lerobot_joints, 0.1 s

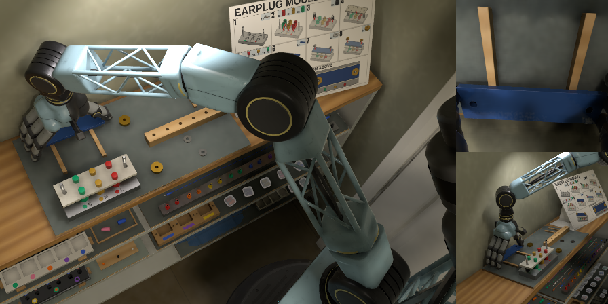R joints -3 37 20 79 -18 62 -46, 824 200 31, 10 -4 -99, 29 96 0, 152, tips 0 -101 171, 30 97 174, 0 100 172, -30 99 173. Torso joints 261. Camera 187 508 1108, 26 -44 -86, -74 -66 12
{"j1.pos": -3.3, "j2.pos": 37.3, "j3.pos": 20.1, "j4.pos": 78.7, "j5.pos": -18.1, "j6.pos": 61.9, "j7.pos": -46.1, "grip.pos": 100, "thumb_x.pos": 0.0, "thumb_y.pos": -100.8, "thumb_z.pos": 170.9, "index_x.pos": 30.3, "index_y.pos": 96.7, "index_z.pos": 174.0, "middle_x.pos": 0.0, "middle_y.pos": 99.9, "middle_z.pos": 172.2, "ring_x.pos": -30.3, "ring_y.pos": 99.4, "ring_z.pos": 172.7, "t1.pos": 260.5}

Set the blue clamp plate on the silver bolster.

{"j1.pos": -3.2, "j2.pos": 37.0, "j3.pos": 20.2, "j4.pos": 79.1, "j5.pos": -17.9, "j6.pos": 61.7, "j7.pos": -46.1, "grip.pos": 100, "thumb_x.pos": 0.0, "thumb_y.pos": -88.8, "thumb_z.pos": 176.9, "index_x.pos": 30.3, "index_y.pos": 93.3, "index_z.pos": 175.6, "middle_x.pos": 0.0, "middle_y.pos": 91.9, "middle_z.pos": 176.2, "ring_x.pos": -30.3, "ring_y.pos": 92.5, "ring_z.pos": 175.7, "t1.pos": 260.5}
